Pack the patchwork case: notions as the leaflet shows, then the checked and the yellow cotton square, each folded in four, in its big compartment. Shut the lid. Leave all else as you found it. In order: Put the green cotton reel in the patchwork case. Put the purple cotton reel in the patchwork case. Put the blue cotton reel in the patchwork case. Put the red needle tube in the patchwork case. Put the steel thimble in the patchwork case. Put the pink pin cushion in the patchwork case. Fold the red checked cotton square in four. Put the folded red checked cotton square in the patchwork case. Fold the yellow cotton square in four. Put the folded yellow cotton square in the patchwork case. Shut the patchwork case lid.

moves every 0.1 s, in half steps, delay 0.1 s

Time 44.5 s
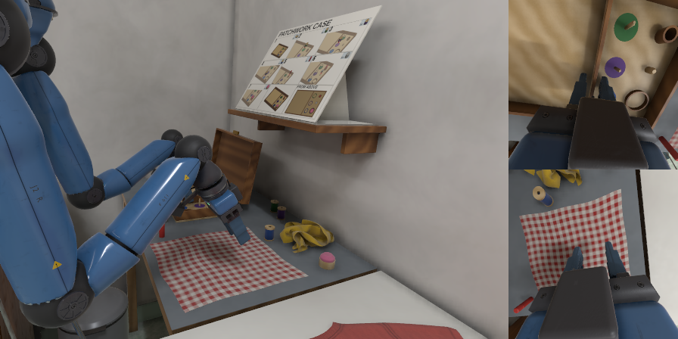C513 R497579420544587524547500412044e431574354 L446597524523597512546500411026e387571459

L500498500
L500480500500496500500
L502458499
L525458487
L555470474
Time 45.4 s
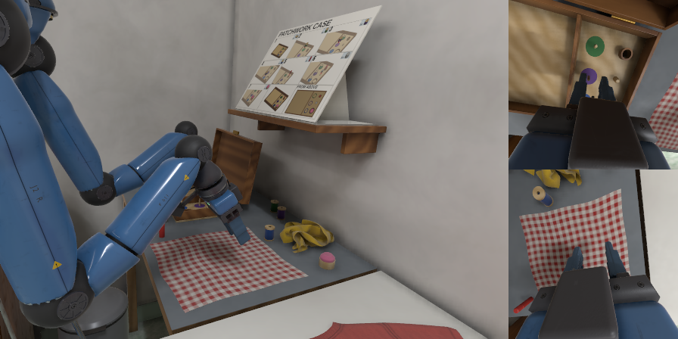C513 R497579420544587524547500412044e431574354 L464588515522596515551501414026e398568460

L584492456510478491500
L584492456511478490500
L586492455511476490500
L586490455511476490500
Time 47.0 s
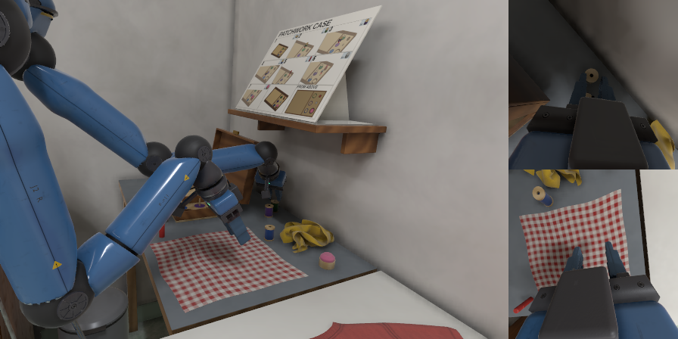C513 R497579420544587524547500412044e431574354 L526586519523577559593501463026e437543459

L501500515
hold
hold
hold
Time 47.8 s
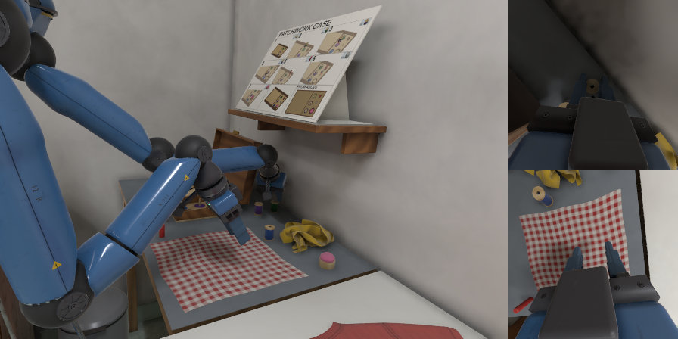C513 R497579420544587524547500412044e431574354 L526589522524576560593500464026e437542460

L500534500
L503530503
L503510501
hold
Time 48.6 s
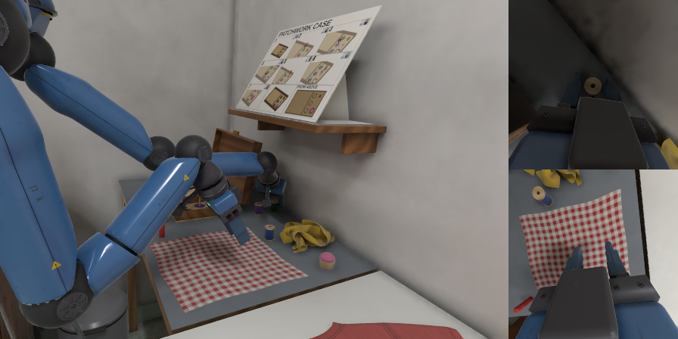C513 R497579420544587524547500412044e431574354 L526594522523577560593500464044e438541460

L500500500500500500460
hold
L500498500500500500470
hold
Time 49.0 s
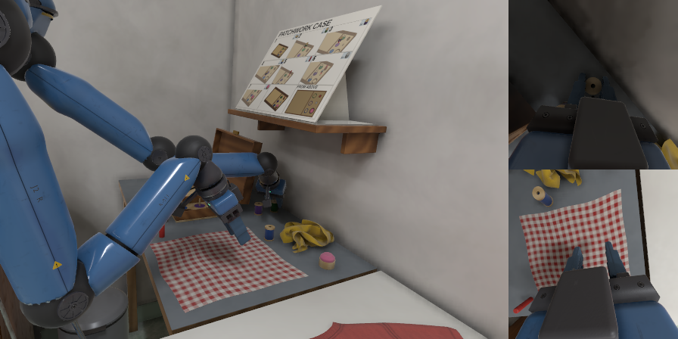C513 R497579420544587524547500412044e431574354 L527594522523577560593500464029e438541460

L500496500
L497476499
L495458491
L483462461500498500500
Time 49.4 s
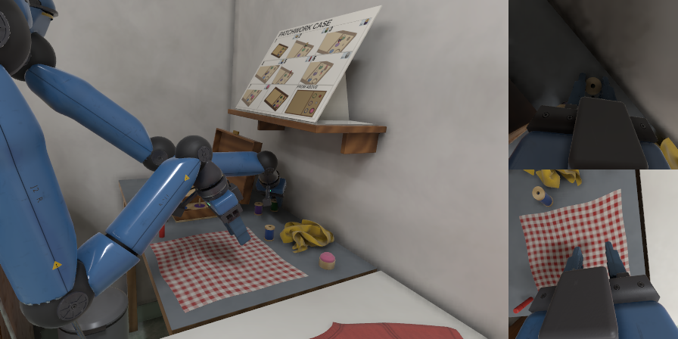C513 R497579420544587524547500412044e431574354 L526591521524577560593500464029e437542460

L469474432501496502500
L460486416501496502500
L459492413499494503500
L456494411499494503500
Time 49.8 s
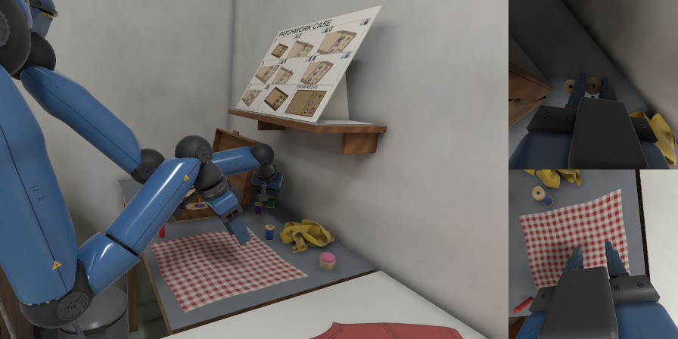C513 R497579420544587524547500412044e431574354 L519586506522577560594500465029e429553451

L451494415499494503500
L438494428499492503500
L426492448501490502500
L422492498501490502500
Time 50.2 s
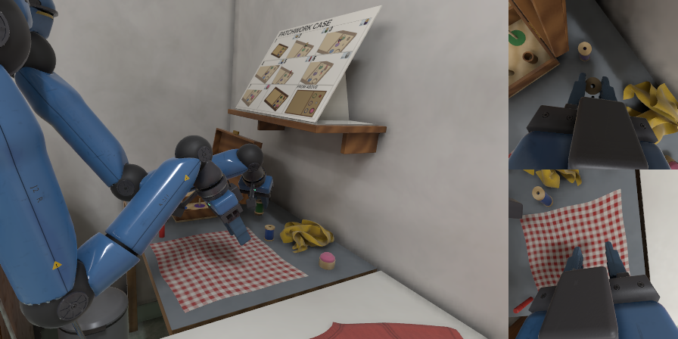C513 R497579420544587524547500412044e431574354 L507584489518578560595501470029e419561443

L424494544501490502500
L433496572500492500500
L443496582500492500500
L447498583502494499500
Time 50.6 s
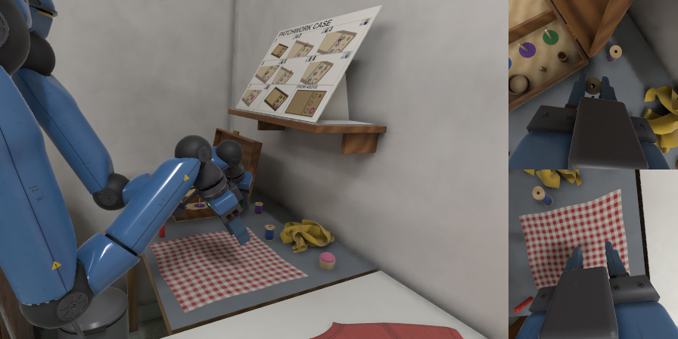C513 R497579420544587524547500412044e431574354 L492583499514578561597501476029e410566447

L448498580502496499500
L451500575502496499500
L454504572
L458508564502498499500
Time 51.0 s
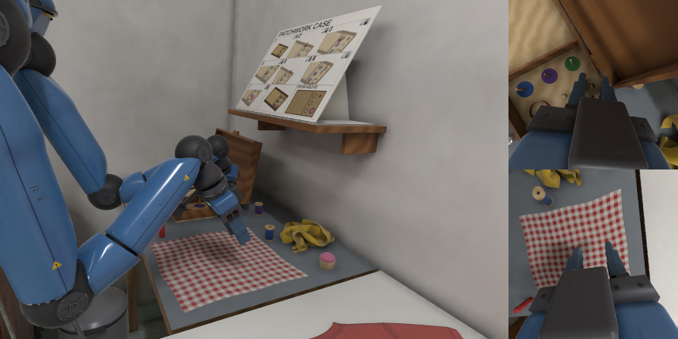C513 R497579420544587524547500412044e431574354 L480583517512577562598501479029e404567452

L462510559
L472506543501500497500
L483504525
L491500511
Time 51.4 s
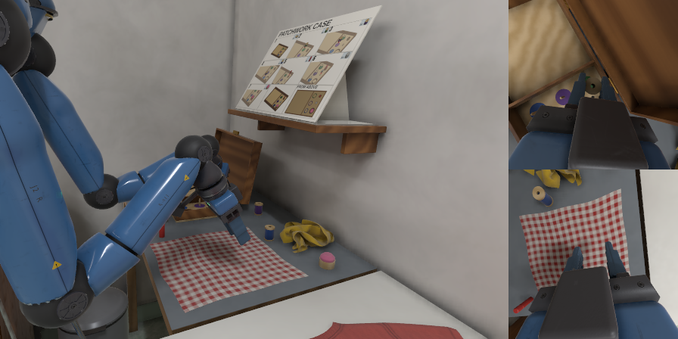C513 R497579420544587524547500412044e431574354 L473585528513577563598500480029e400568454

hold
hold
hold
hold
L499502498
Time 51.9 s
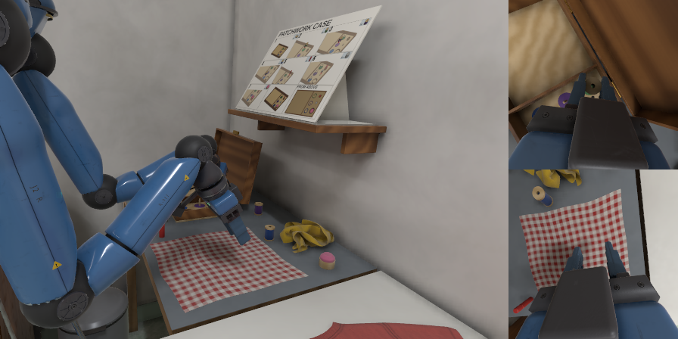C513 R497579420544587524547500412044e431574354 L472585529513577563598500480029e400568454

L500508500
L500510500
L500510500
L500512500
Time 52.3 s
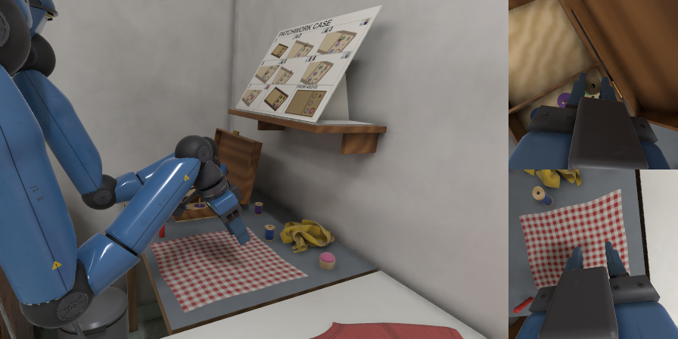C513 R497579420544587524547500412044e431574354 L472587529513577563598500480029e400569454

L500512500
L500510500
L500508500
L500510500
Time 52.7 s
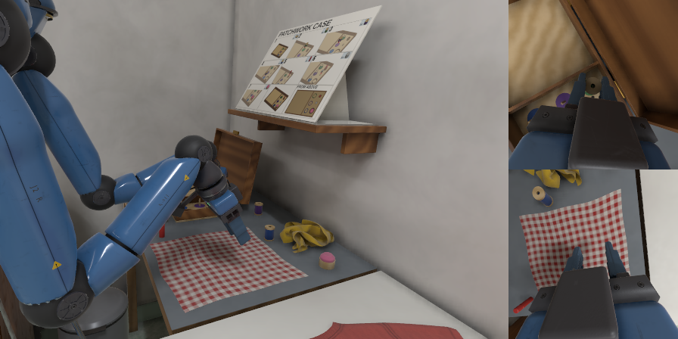C513 R497579420544587524547500412044e431574354 L472589529513577563598500480029e399569454

L500510500
L500510500
L499510498
L499512498
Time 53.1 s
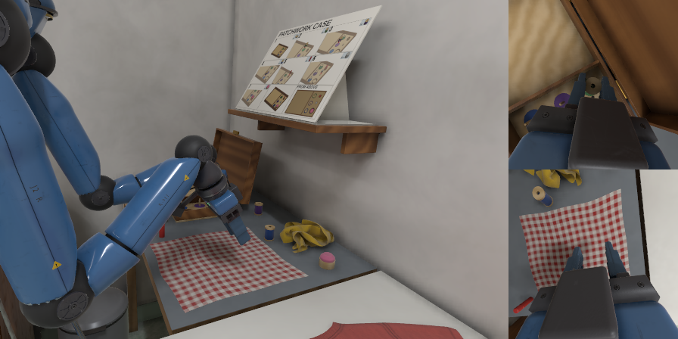C513 R497579420544587524547500412044e431574354 L472592529513577563598500480029e398569453

L500510500
L500508500
hold
hold
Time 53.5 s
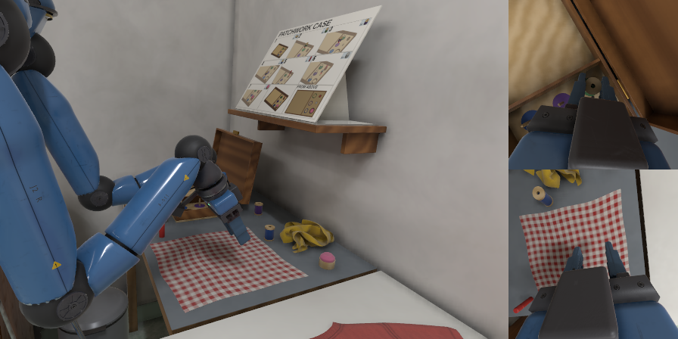C513 R497579420544587524547500412044e431574354 L473593529513576563598500480029e398569453

L498504501498500501510
hold
hold
hold
hold
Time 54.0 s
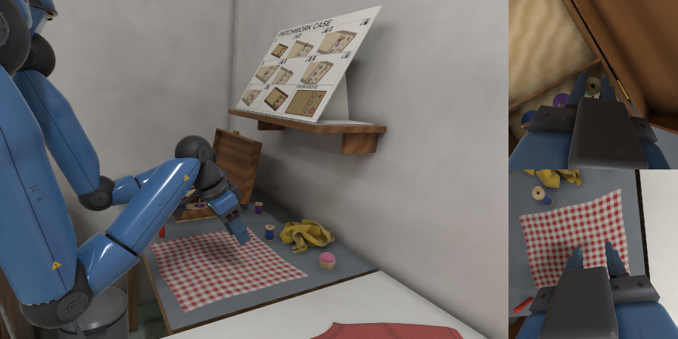C513 R497579420544587524547500412044e431574354 L472594529513577563598500480039e398569453

hold
L499496498
L501478496
L501460489
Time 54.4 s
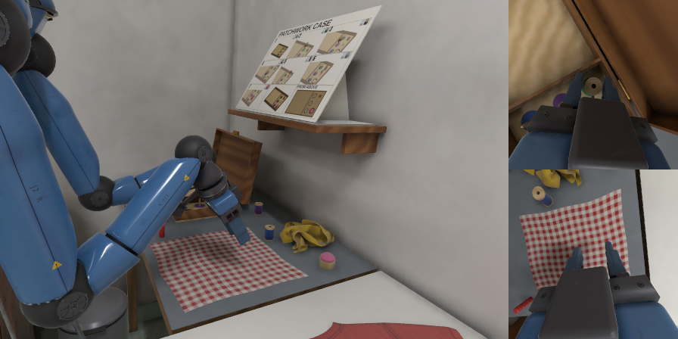C513 R497579420544587524547500412044e431574354 L472593529513577563598500480039e398569453

L501460472502498499500
L505472452504494501500
L521490436506490500500
L539504426508488499500
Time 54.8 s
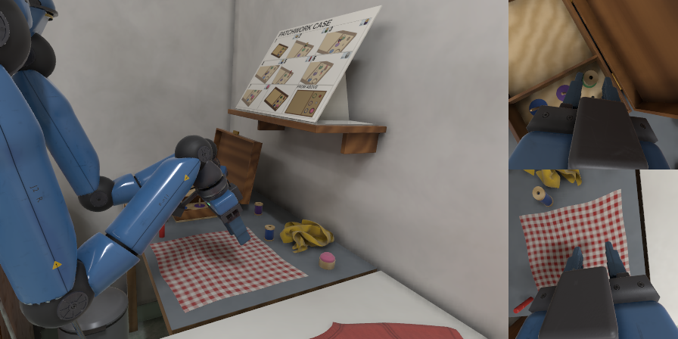C513 R497579420544587524547500412044e431574354 L474586521511575565599500483039e400569450

L552506426510486499500
L562502431510484499500
L569500440509484501500
L576498448509484501500
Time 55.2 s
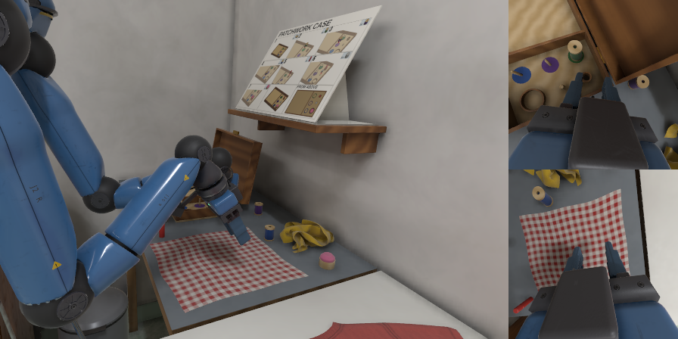C513 R497579420544587524547500412044e431574354 L486587505504570571600501494039e411565445

L580498469508486499500
L584500493508488498500
L574502520506492498500
L557502538504496499500
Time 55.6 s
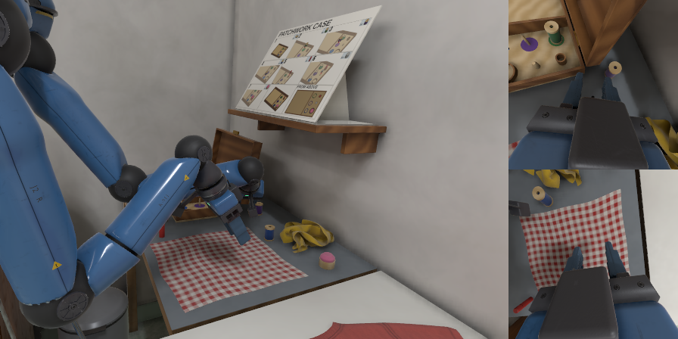C513 R497579420544587524547500412044e431574354 L504587500496565576600500505039e429553445

L537502534
L519500521499500498500
L508500510
L501500504
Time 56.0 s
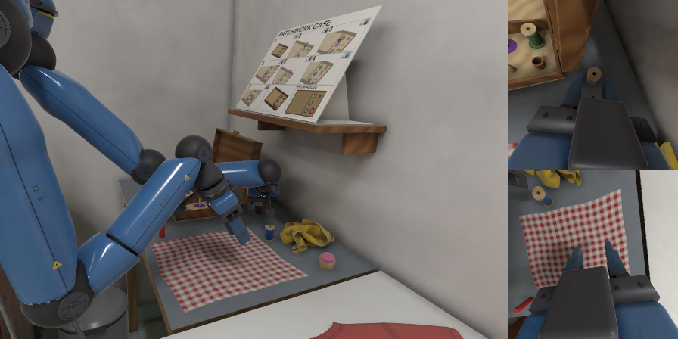C513 R497579420544587524547500412044e431574354 L511587506495564577600500507039e435547448

L501500502500500500500
hold
hold
hold
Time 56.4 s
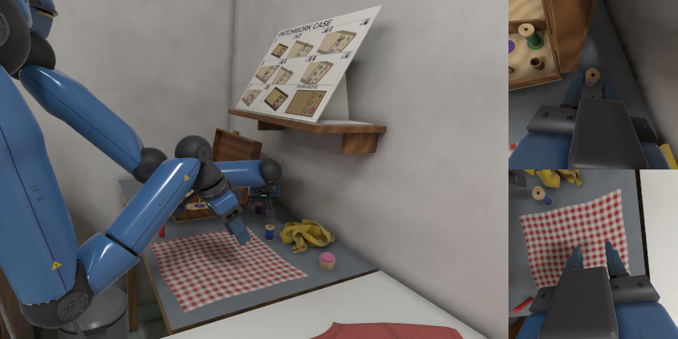C513 R497579420544587524547500412044e431574354 L511587507495564576600500507039e436547448

L501510508
L499520517
L499522521
L498520520
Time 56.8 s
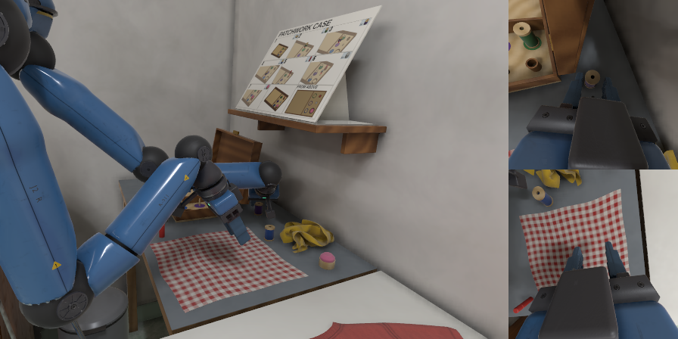C513 R497579420544587524547500412044e431574354 L511591510495564576600500507039e436546450

L499516517
L499512515
L499506509
hold
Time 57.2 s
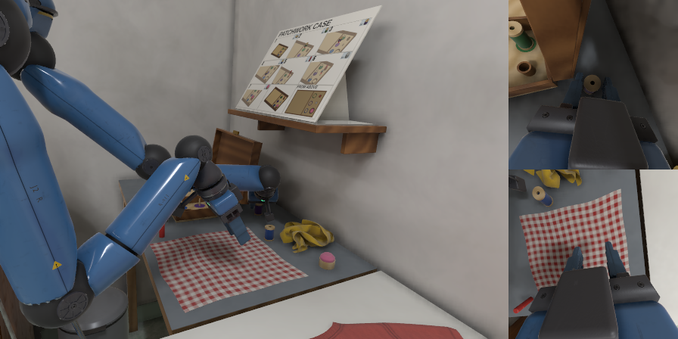C513 R497579420544587524547500412044e431574354 L511594513495564576600500507039e437545451

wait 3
L499500498500500500461
hold
L500500500
hold
hold
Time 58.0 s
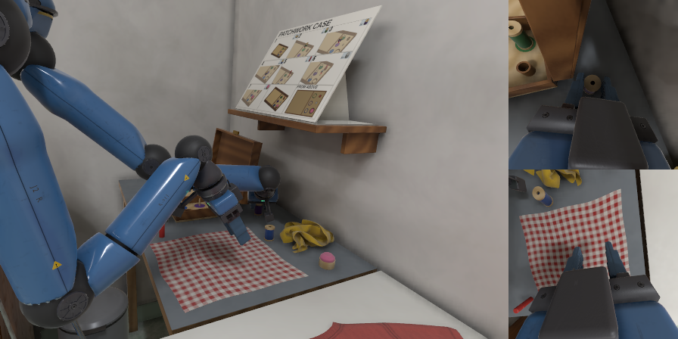C513 R497579420544587524547500412044e431574354 L511594513495564576600500507029e437545451

hold
L499490492
L501476477
L489468468
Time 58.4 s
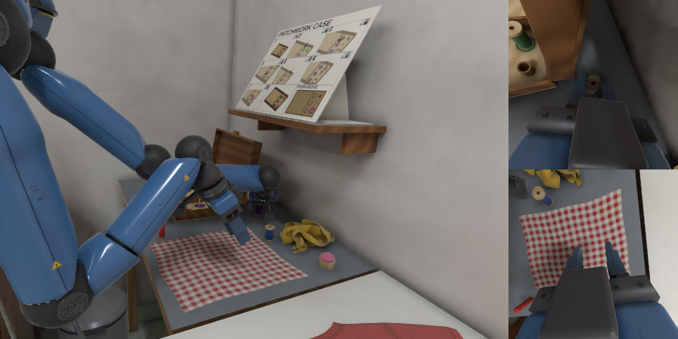C513 R497579420544587524547500412044e431574354 L511592511495564576600500507029e436546450

L467466464500502500500
L445466466
L424468472501502502500
L412474489501502502500
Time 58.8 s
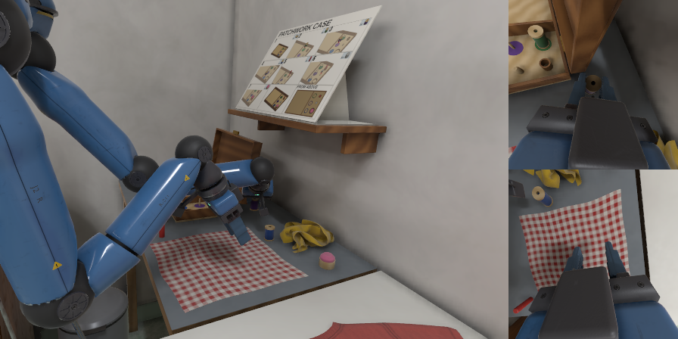C513 R497579420544587524547500412044e431574354 L503585504497565576600500505029e424557446

L408484509
L410492527
L413496543
L416500551
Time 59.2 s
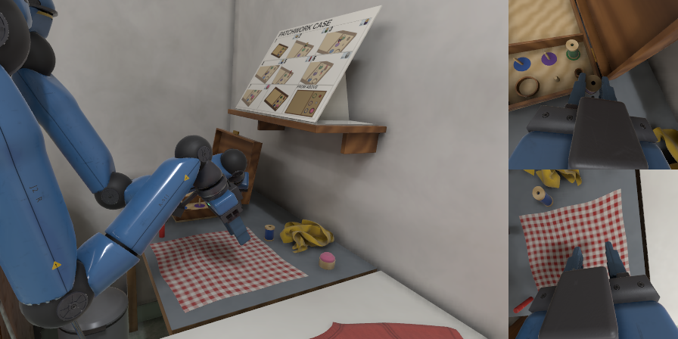C513 R497579420544587524547500412044e431574354 L483582506497565576600500504029e408567446

L418502552
L423502546500502500500
L429504540502504499500
L442504529503506501500
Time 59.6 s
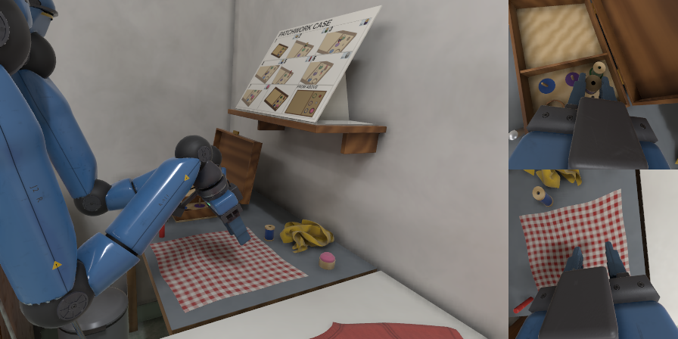C513 R497579420544587524547500412044e431574354 L465582517498565576600500503029e394572446

L461504517501508502500
L479504507500508500500
L492502501
hold
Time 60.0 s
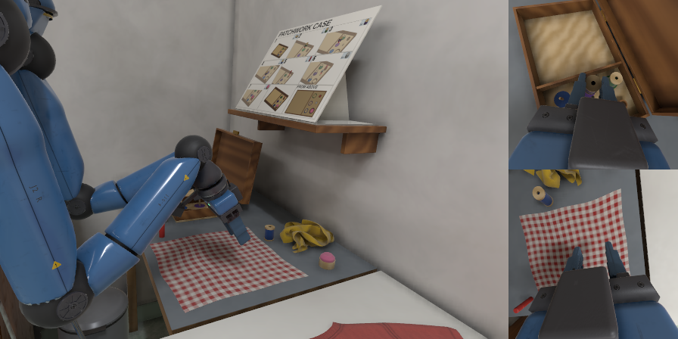C513 R497579420544587524547500412044e431574354 L457583521502564576600500497029e388573445

hold
hold
hold
L498502501
L498506501
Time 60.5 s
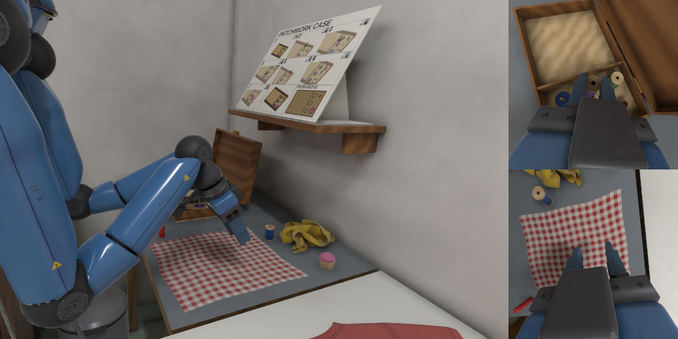C513 R497579420544587524547500412044e431574354 L457583521502564576600500497029e388573445

L498510501
L498512501
L498512501
L500510500
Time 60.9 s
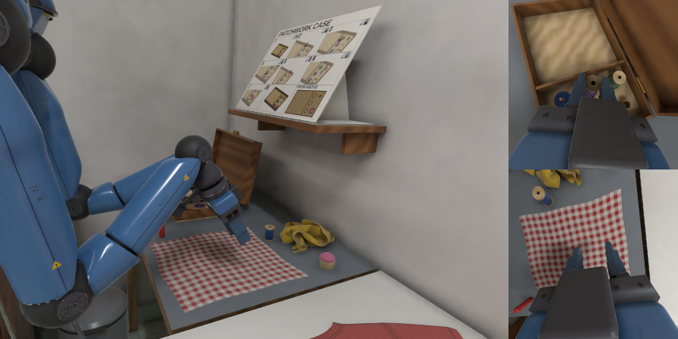C513 R497579420544587524547500412044e431574354 L457586521502564577600500497029e387573444

L499510498
L499510498
L500510500
L500510500
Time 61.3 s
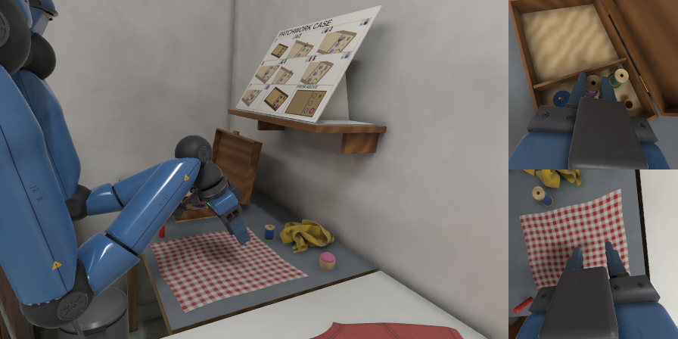C513 R497579420544587524547500412044e431574354 L457588521502564577600500497029e386574444

L500510500
L500510500
L500510500
L500510500
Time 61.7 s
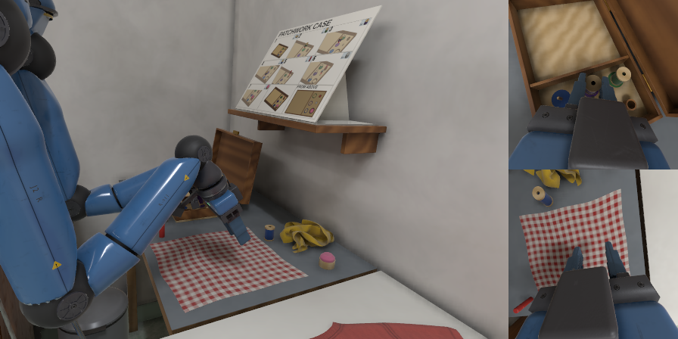C513 R497579420544587524547500412044e431574354 L457591521502564576600500497029e386574444

L500510500
L500510500
hold
hold
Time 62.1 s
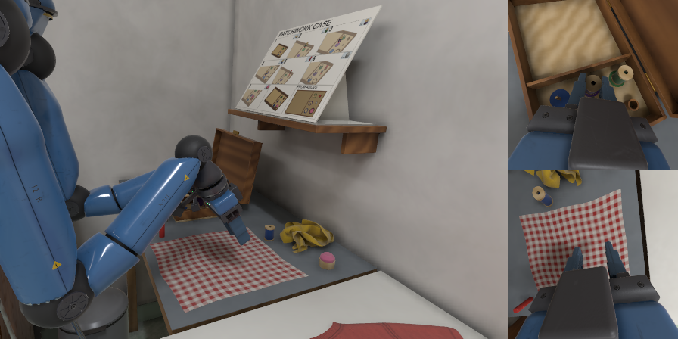C513 R497579420544587524547500412044e431574354 L457592521502564577600500497029e385574444

R508502516499500503500 L499502498500500500511
R518506536 L499500498
R527510556497500505500 L499482498
R533512569496500508500 L497462497498502501500
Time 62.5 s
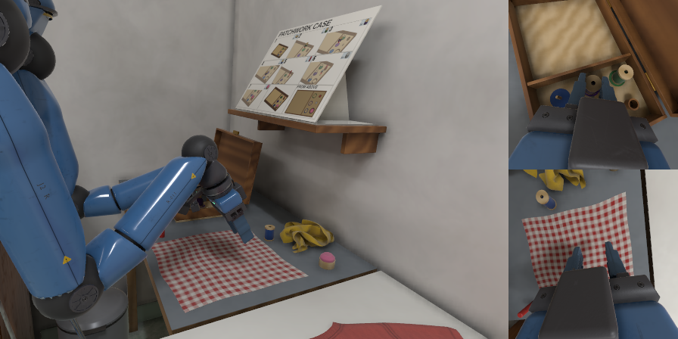C513 R501581427542588522547500412044e436572361 L457591520502564577600500497038e385574444

R538512576496500508500 L484460508496508501500
R538514578496500508500 L468470523492514502500
R537514581496498508500 L452480539489522504500
R537512581496498508500 L441484551487526504500
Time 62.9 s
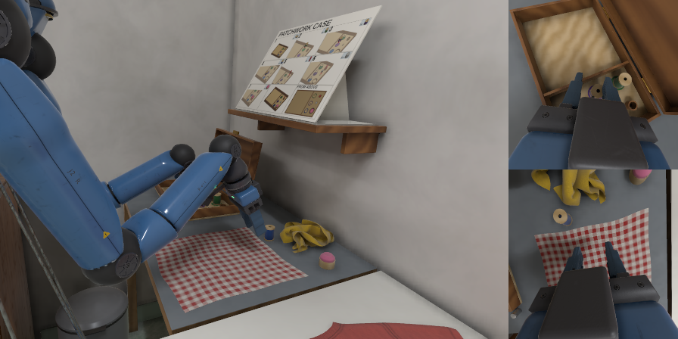C513 R509584444536591519547500412044e446565375 L450584525509569572599501486040e382574444

R536512579498500507500 L439476552487528504500
R537512574498500507500 L438466550487530504500
R530510560497500505500 L440464549487530504500
R521506544499500503500 L440466549487528504500
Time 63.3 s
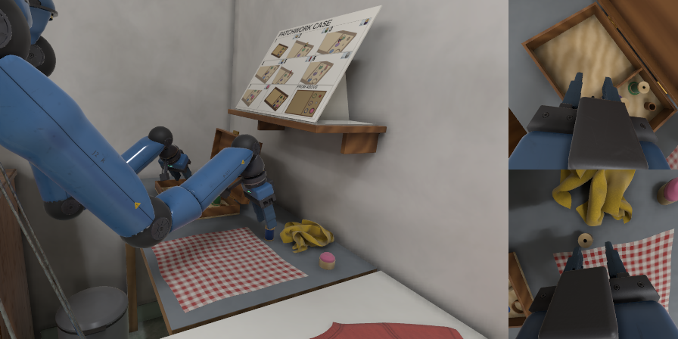C513 R517587460531594516547500412044e454555389 L437578537522576561593502464040e380574448

R511504526501498502500 L443472546487524504500
R504502511 L450480541489522504500
R503500503 L466490530492516502500
L478494518496508501500
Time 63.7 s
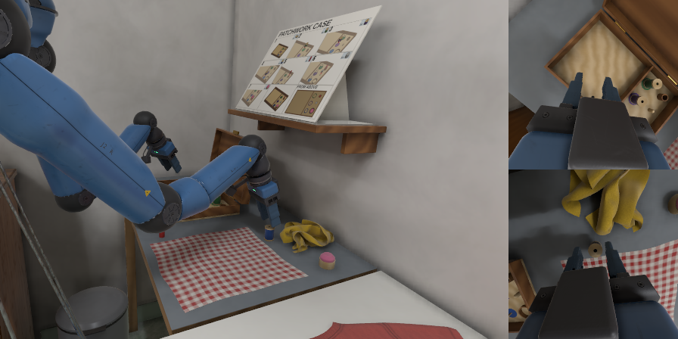C513 R519587464530594516548500412044e456552391 L426573545530581550586500449040e381572458

L490496508498504501500
hold
L500500500
hold
hold
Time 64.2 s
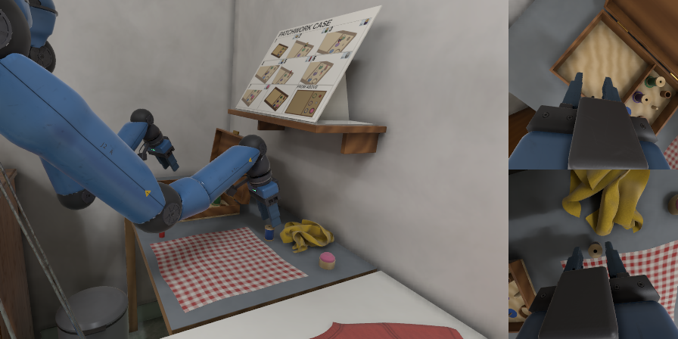C513 R519587464530594517548500412044e456552391 L425573546530582548585500447040e380572459

R499518498
R499536496
R501538496
R501528496
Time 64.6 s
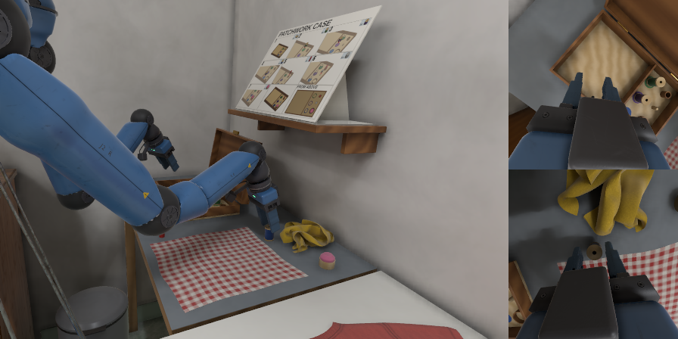C513 R519594463530594517548500412044e456554390 L425573547530582549585500447040e380572459

R499516498
hold
R500500500
hold
R499498498500500500460
R500498500500500500460
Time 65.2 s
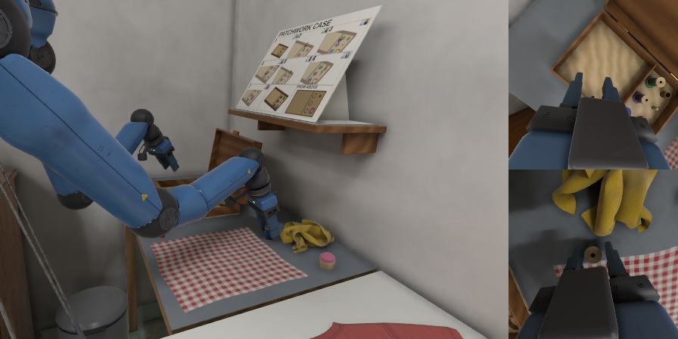C513 R519596463530594517548500412044e455554389 L425573547530582549585500447040e380572459

R500500500500500500460
R500500500500500500460
R499500498500500500472
hold
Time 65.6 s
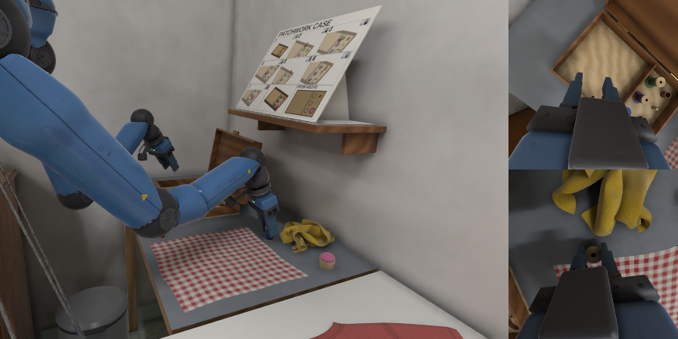C513 R519596463530594517548500412028e455554389 L425573547530582549585500447040e380572459

R500496500
R499476503
R490458508500496500500
R463466523500484500500
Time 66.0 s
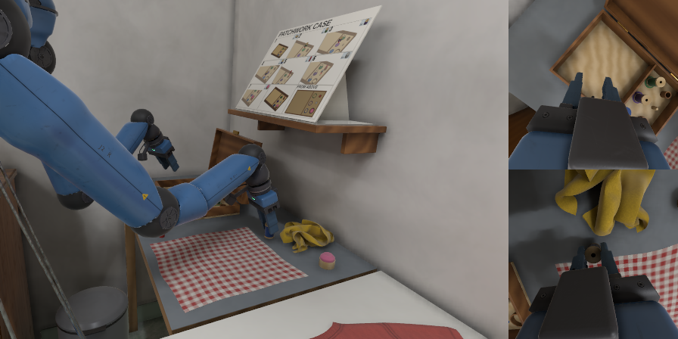C513 R518591464530594517549500413028e455554390 L425573547530582549585500447040e380572459

R437484540500472500500
R423496548500468500500
R420500551500466500500
R420498551500464500500
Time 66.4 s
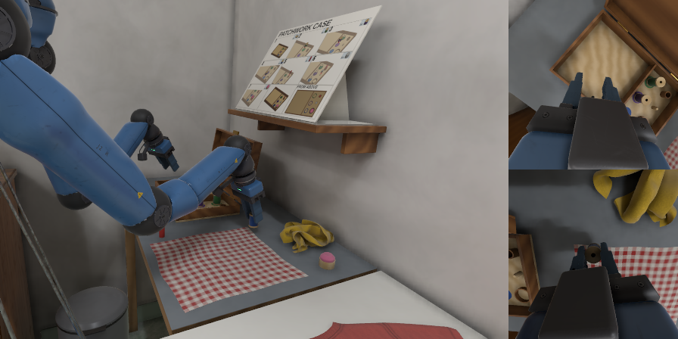C513 R502589474525594523568500427028e450554393 L425573547530582549585500447040e380572459

R421494553500464500500
R421490555500464500500
R420486558500464500500
R421482560501466502500
